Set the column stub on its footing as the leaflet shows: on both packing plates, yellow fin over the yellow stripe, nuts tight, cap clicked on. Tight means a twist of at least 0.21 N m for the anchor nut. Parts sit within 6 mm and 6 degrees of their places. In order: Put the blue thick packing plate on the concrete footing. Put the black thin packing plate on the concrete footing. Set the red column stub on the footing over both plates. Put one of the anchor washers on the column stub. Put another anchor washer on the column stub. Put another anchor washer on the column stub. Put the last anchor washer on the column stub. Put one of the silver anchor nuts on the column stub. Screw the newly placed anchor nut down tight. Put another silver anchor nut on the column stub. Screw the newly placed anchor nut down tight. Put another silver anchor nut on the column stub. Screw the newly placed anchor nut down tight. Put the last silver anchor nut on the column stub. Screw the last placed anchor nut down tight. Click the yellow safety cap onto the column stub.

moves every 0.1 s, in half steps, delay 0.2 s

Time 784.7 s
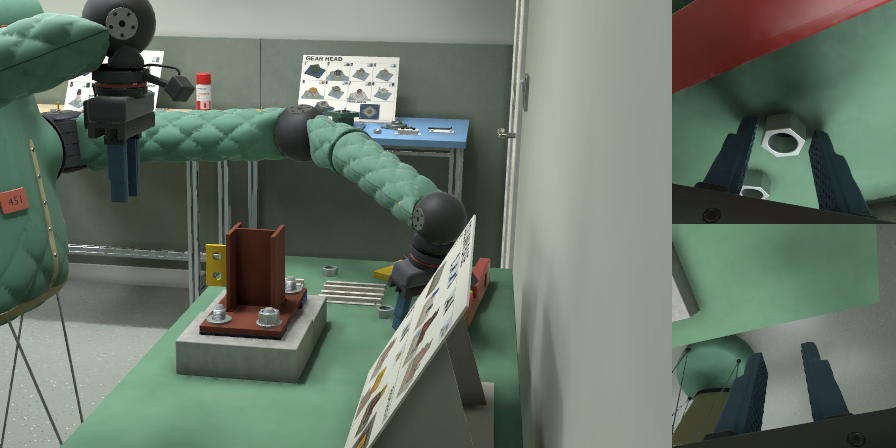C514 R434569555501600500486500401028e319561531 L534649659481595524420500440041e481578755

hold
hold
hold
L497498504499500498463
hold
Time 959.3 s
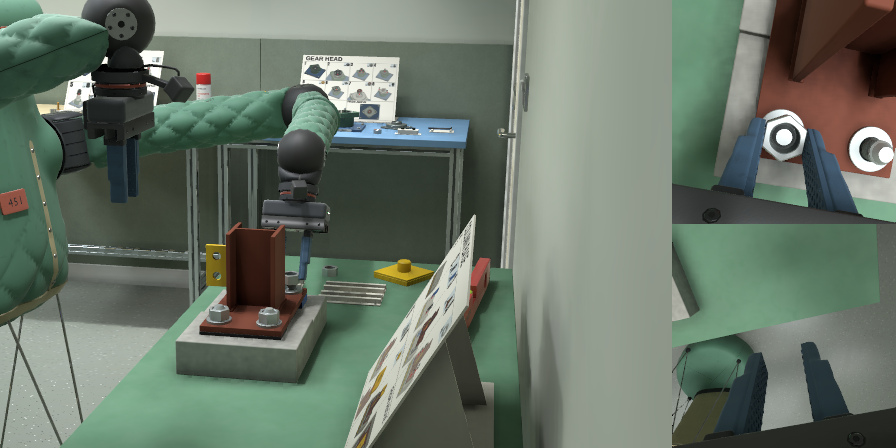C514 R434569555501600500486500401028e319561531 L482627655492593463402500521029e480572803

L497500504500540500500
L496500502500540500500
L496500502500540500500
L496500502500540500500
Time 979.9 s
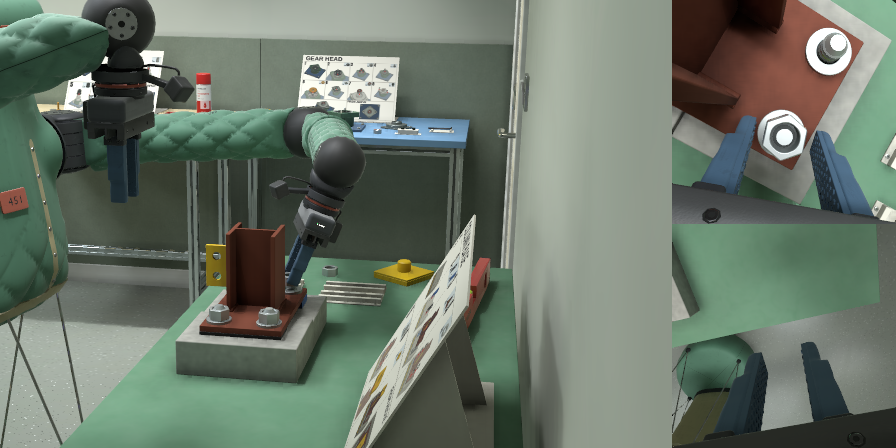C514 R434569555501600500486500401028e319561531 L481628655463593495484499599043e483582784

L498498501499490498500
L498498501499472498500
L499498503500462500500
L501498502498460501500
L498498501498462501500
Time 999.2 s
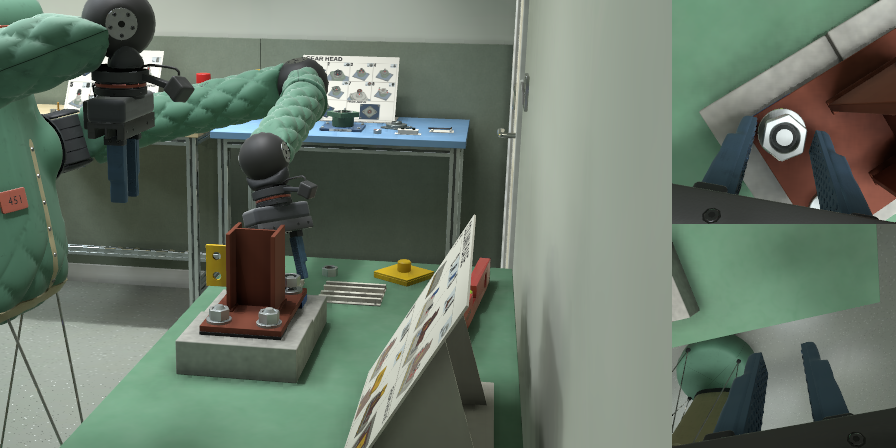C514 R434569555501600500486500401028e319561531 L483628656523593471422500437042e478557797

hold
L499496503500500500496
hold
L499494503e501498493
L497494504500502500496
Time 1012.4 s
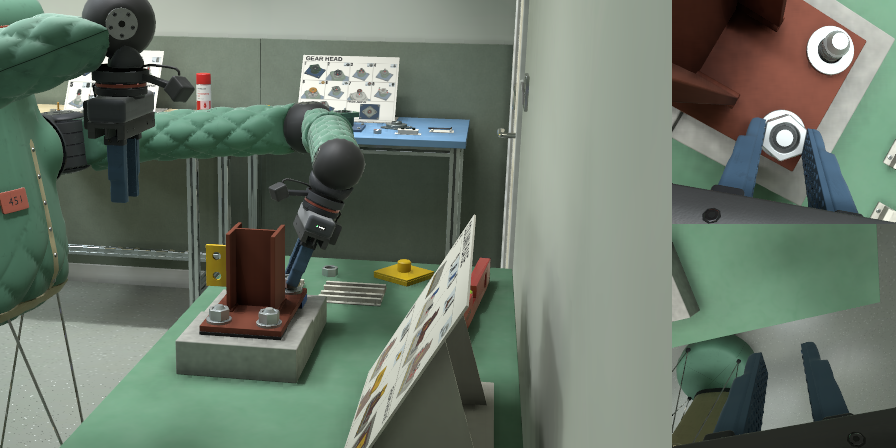C514 R434569555501600500486500401028e319561531 L481629655463593495484499599029e483579785

L496496502500500500515
L496496502500500500513
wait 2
L497496504500498500500
hold
L499498503
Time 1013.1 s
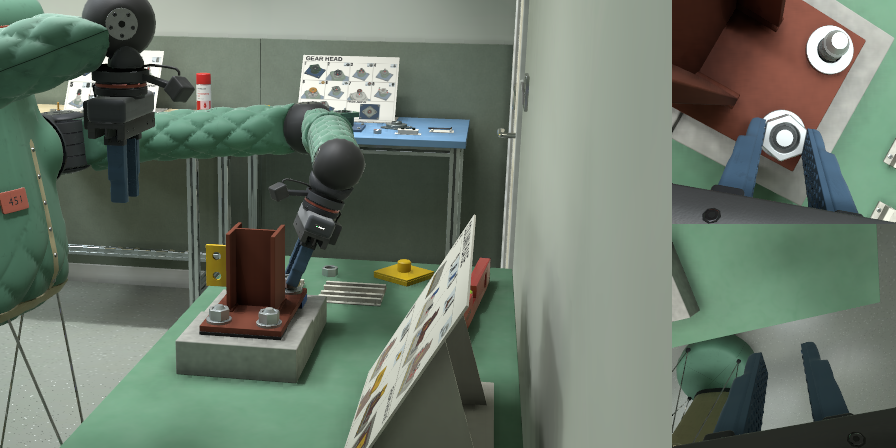C514 R434569555501600500486500401028e319561531 L481628655463593495484499599040e483579785

hold
L501498502500494500500
L499498503500478500500
L497496504500466500500
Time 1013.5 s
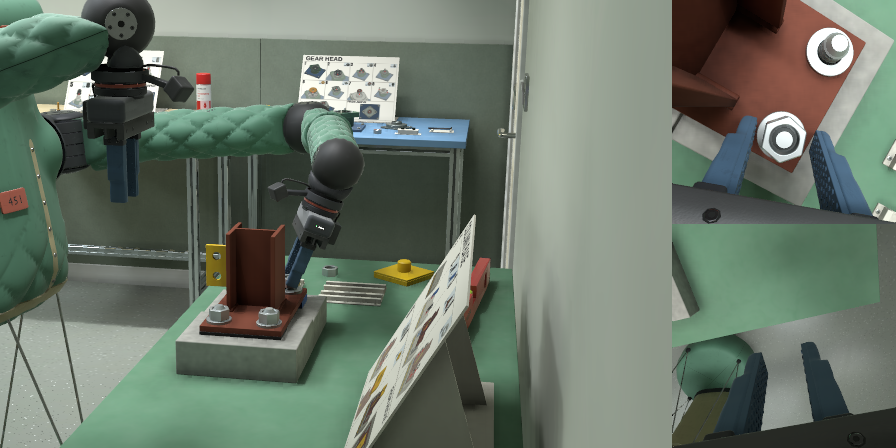C514 R434569555501600500486500401028e319561531 L481629655463593495483499599042e483579785

L499496503500460500500
L499496503500460500500
L499498503499460498500
L501498502497460499500e498494514
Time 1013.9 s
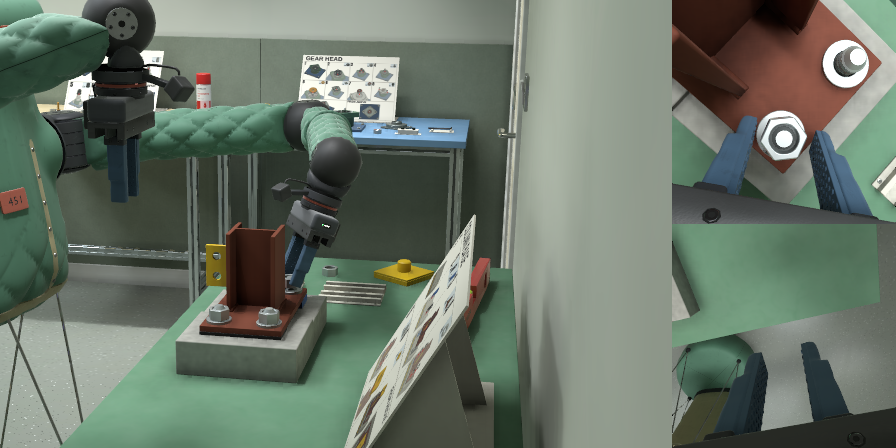C514 R434569555501600500486500401028e319561531 L481629655465593486459499591042e483579789

L498496501498460501500
L499496503500460500500
L497498504500460500500
L499496503500460500500
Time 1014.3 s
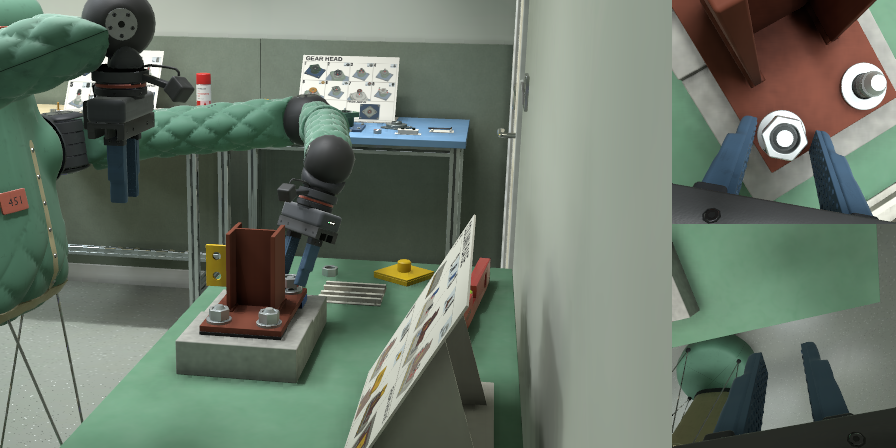C514 R434569555501600500486500401028e319561531 L482629655472593475431499573042e482576796

L499496503499462498500
L498496501499460498500
L496498502500460500500
L498496501500460500500e498484501
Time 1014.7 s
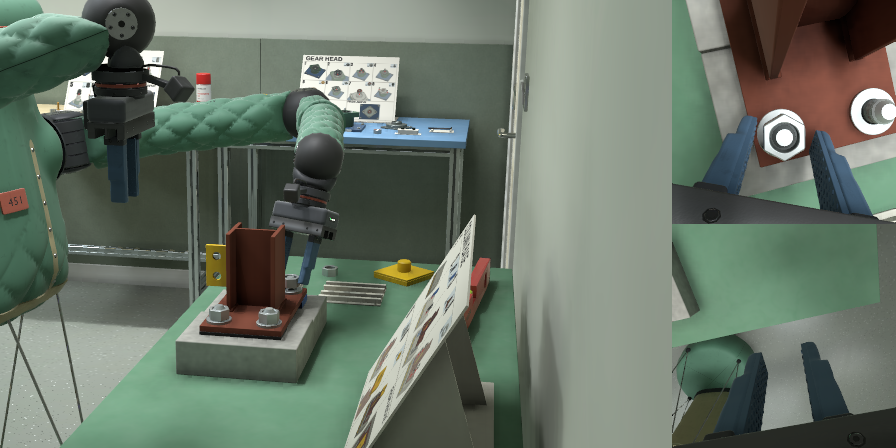C514 R434569555501600500486500401028e319561531 L482629655480593469415500552042e481574799

L498496501500460500500
L499496503499462498500
L499498503499460498500
L499496503498460501500
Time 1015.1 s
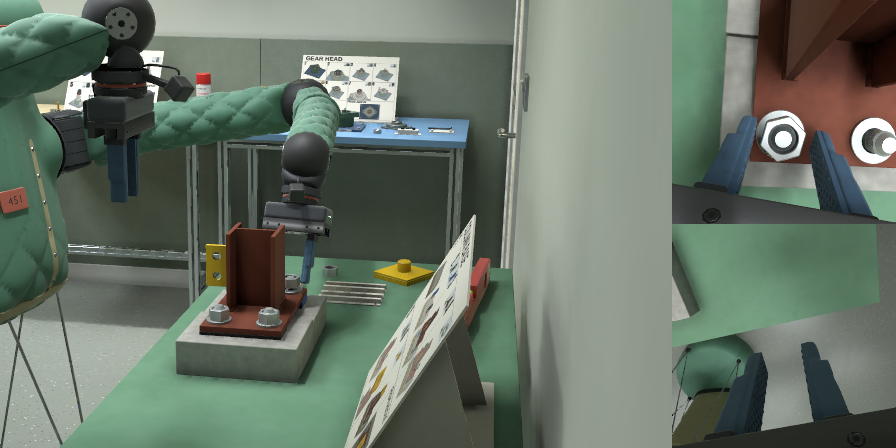C514 R434569555501600500486500401028e319561531 L482629655490593465403499525042e480569801

L499498503498462501500e497478490
L500496504500462500500
L499494503499460498500
L499496503499460498500
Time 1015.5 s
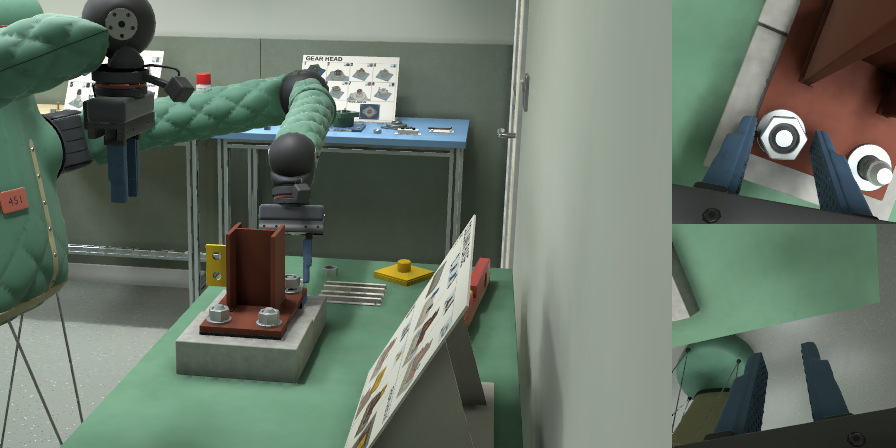C514 R434569555501600500486500401028e319561531 L482628655503593463400499492042e479562802

L499496503500460500500
L497498504500460500500
L499498503500460500500
L499496503500460500500
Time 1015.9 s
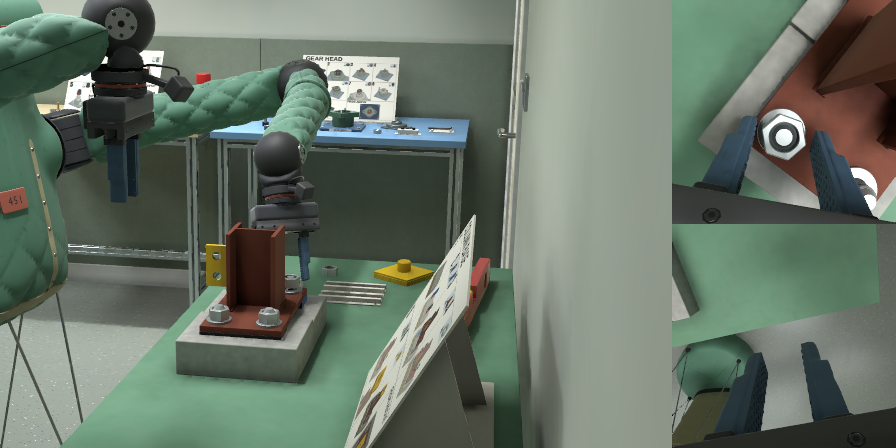C514 R434569555501600500486500401028e319561531 L482628656512593465406500466042e478559801

L497496504502460499500
L497498504502466499500
L498496501500482500500
Le502500490
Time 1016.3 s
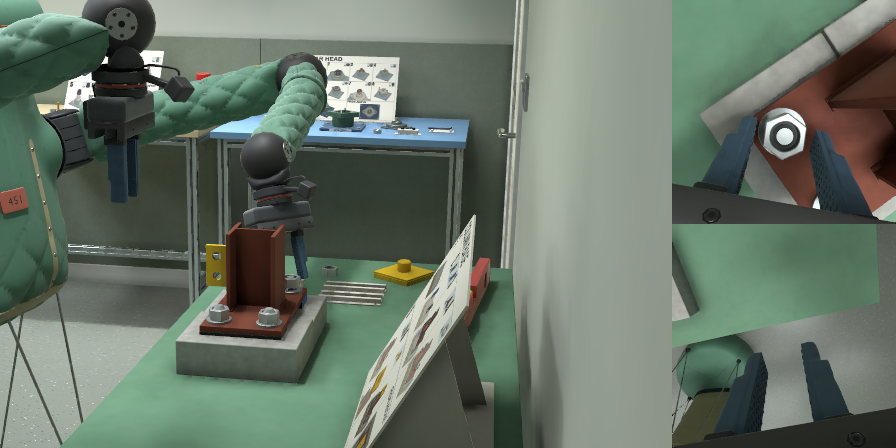C514 R434569555501600500486500401028e319561531 L482628656522593470420500440042e478555797

L499496503
hold
L497498504499500498496
L499498503
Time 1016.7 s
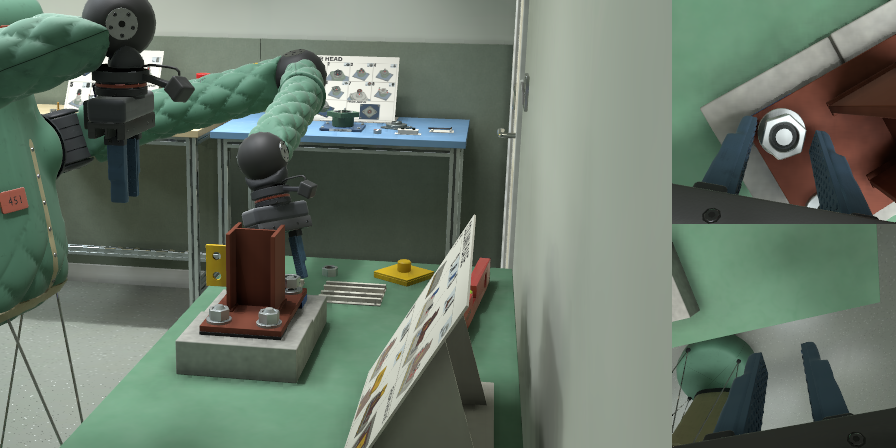C514 R434569555501600500486500401028e319561531 L482628656524593471423500436042e477553796

L499498503500500500500
hold
L499498503500500500495
hold
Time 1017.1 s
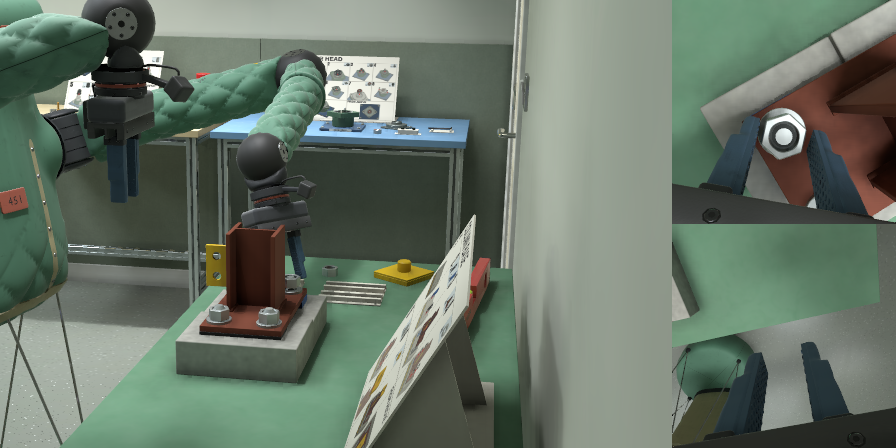C514 R434569555501600500486500401028e319561531 L482628656524593471423500436038e477553796

L499496503500500500496
hold
L498496501500500500496
hold
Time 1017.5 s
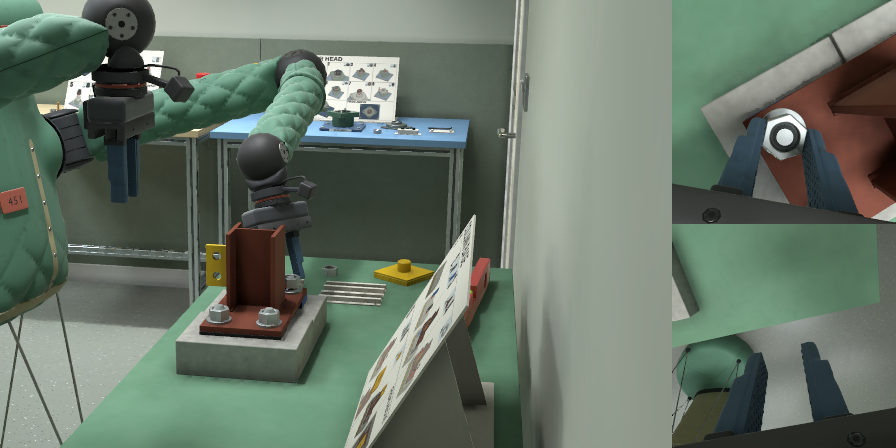C514 R434569555501600500486500401028e319561531 L482629656524593471423500436030e477553796

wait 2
L496496502500518500500
L496498502500534500500
L496498502500540500500
L498498501500540500500
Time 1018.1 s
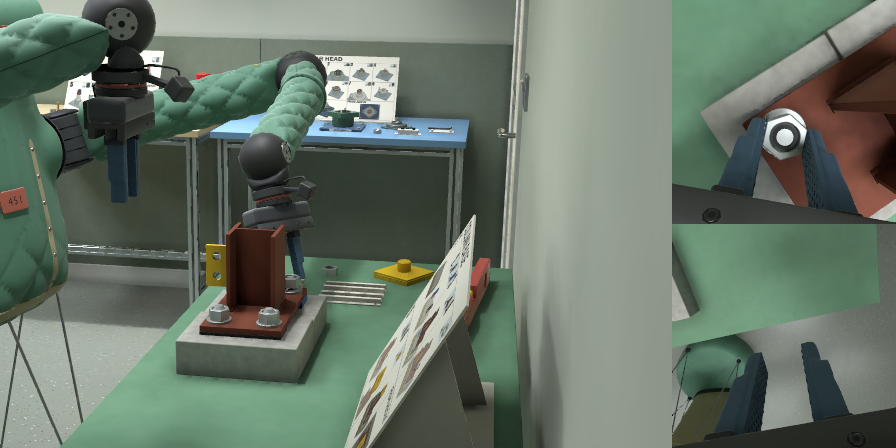C514 R434569555501600500486500401028e319561531 L482629656521593470418500443029e477554796

L498498501500540500500e505524506
L496498502500540500500
L496496502500542500500
L496496502498540501500
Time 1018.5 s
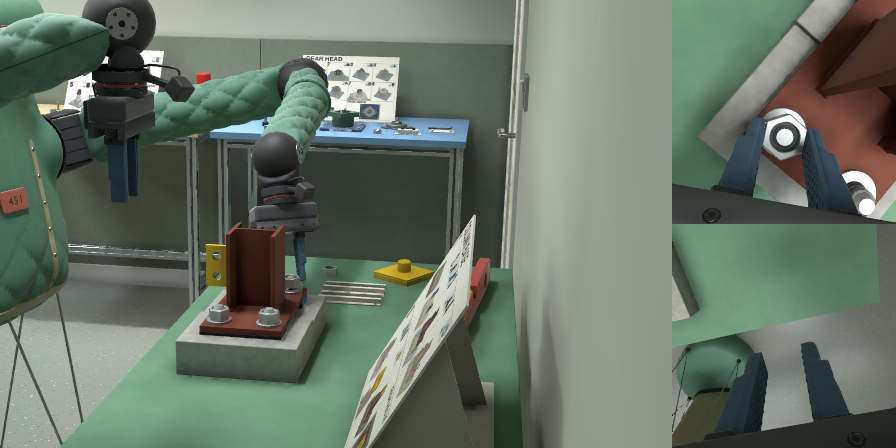C514 R434569555501600500486500401028e319561531 L482629656511593465405500470029e478558800

L496496502498540501500
L498498501500540500500
L496496502500540500500
L496496502500540500500e507526487
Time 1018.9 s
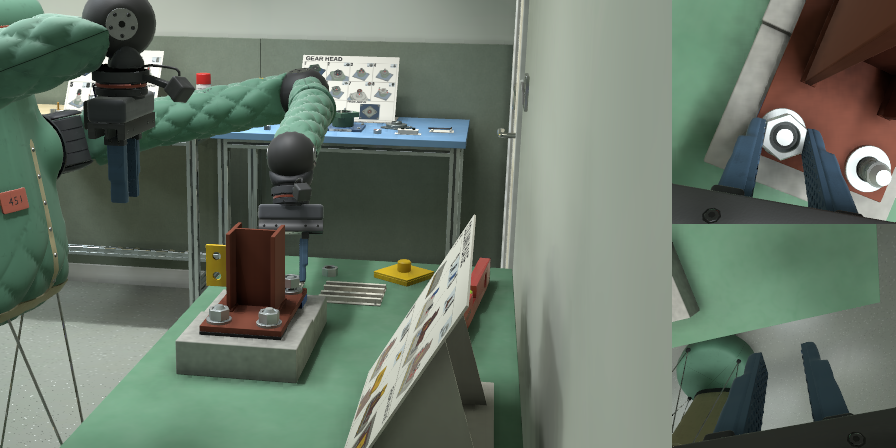C514 R434569555501600500486500401028e319561531 L482629656500593463400500499029e479563802

L496496502500538500500
L496498502498538501500
L496498502498540501500
L496498502500540500500
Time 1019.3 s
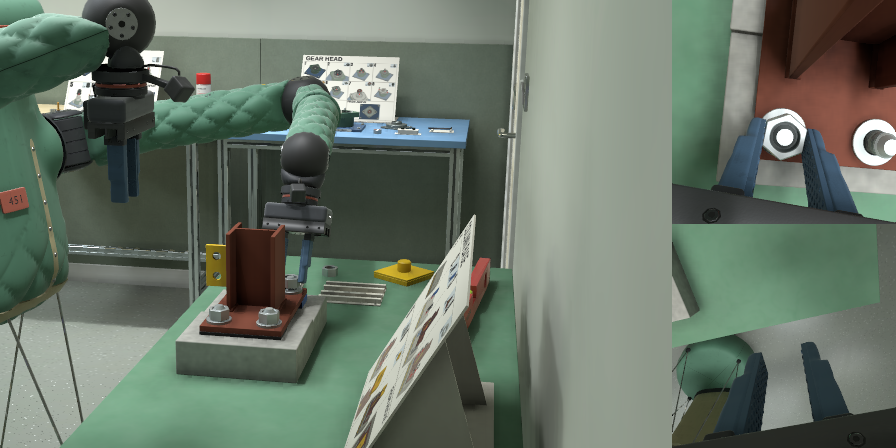C514 R434569555501600500486500401028e319561531 L482629655489593465404499528029e480568802

L496498502500540500500
L496498502500540500500
L496498502500540500500
L496498502498540501500e506522468
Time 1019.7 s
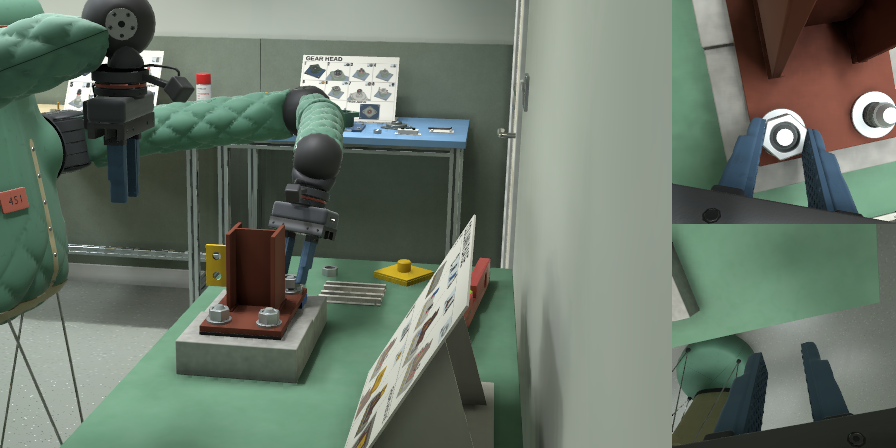C514 R434569555501600500486500401028e319561531 L482629655479593470417499556029e481573799

L496498502498540501500
L496498502500540500500
L496498502500540500500
L496498502498540501500
